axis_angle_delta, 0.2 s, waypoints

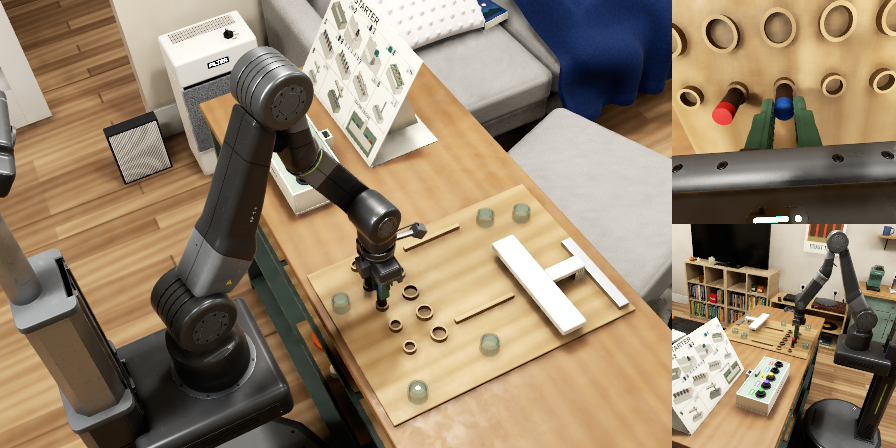R 428 4 72, 0 0 -100, -1 -100 0, 18. Base. Camera 7 -916 1432, 23 62 -75, 90 -43 -8

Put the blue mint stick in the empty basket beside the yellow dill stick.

position: 0.0 0.0 0.7; gripper: 0.0
base: 0.0 0.0 0.0
